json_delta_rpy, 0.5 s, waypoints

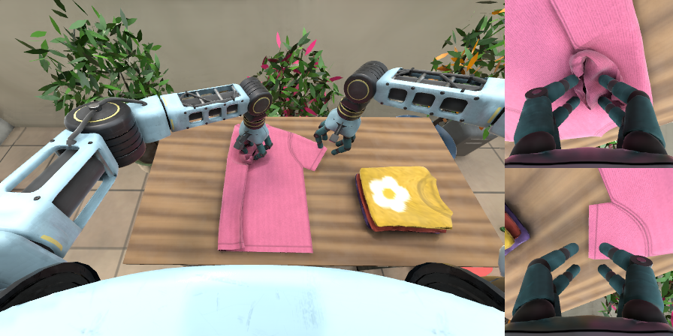R 490 -242 71, 0 0 -100, 53 85 1, 27, tips 18 -22 131, 19 22 131, -19 22 131, -19 -22 131. L 503 -5 22, 0 0 -100, 55 84 0, 26, tips 19 21 131, 19 -22 131, -19 -21 131, -19 22 131. Base. Head 0 60. Camera 121 -1 570, 49 0 -87, 0 -100 0

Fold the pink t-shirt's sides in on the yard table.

{"right": {"thumb": {"thumb_x": 0.0, "thumb_y": -0.2, "thumb_z": 0.2}, "index": {"index_x": 0.0, "index_y": -0.3, "index_z": 0.4}, "middle": {"middle_x": 0.0, "middle_y": 0.4, "middle_z": 0.3}, "ring": {"ring_x": 0.0, "ring_y": -0.7, "ring_z": -0.2}}, "left": {"position": {"x": 0.1, "y": 0.1, "z": 0.3}, "grip": 0.09, "thumb": {"thumb_x": 0.0, "thumb_y": -8.6, "thumb_z": 0.0}, "index": {"index_x": 0.0, "index_y": 9.2, "index_z": 0.0}, "middle": {"middle_x": 0.0, "middle_y": 9.2, "middle_z": 0.0}, "ring": {"ring_x": 0.0, "ring_y": -9.1, "ring_z": 0.0}}, "base": {"forward": 0.2, "left": 0.0, "turn_left": 0.0}, "head": {"pan": -0.1, "tilt": -0.1}}
